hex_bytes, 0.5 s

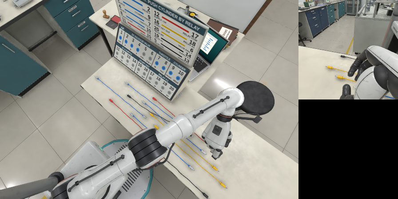R 345 760 6, 41 84 -37, -68 1 -73, 12, tips 24 43 154, 25 90 156, 9 61 106, -14 57 94, -31 56 85. Base. Camera 892, -4 93 36, 100 5 0

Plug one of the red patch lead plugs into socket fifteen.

69B80DA1D800800800E9F800800800800800800800800800800800800800800800800800800
